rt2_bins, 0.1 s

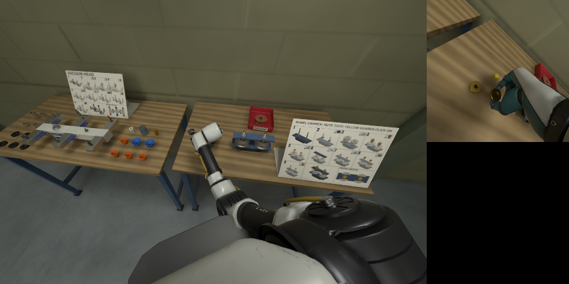R 566 -228 42, 0 0 -100, 88 -47 0, 15, tips 15 26 124, 15 66 125, 7 45 62, -10 43 56, -22 42 51. Base. Head -22 50. Camera 64 -32 692, 59 -24 -77, -37 -93 0

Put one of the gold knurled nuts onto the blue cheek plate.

0 127 125 139 128 128 128 255 128 128 128 128 128 128 128 128 128 128 128 128 128 128 128 128 128 128 128 128
